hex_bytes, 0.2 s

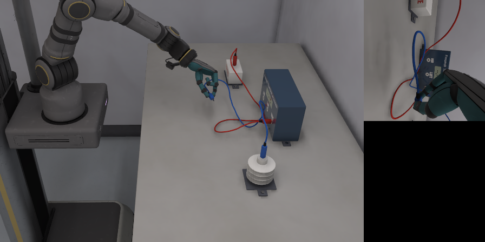R 100 701 1097, 19 71 -68, 96 1 28, 2, tips 13 29 104, 14 49 105, 6 37 54. Base. Camera 791, 1 59 80, 100 -1 0

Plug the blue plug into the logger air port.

7CC8A086B61E7FC629FFF80181F7F98097D87EE800800800800800800
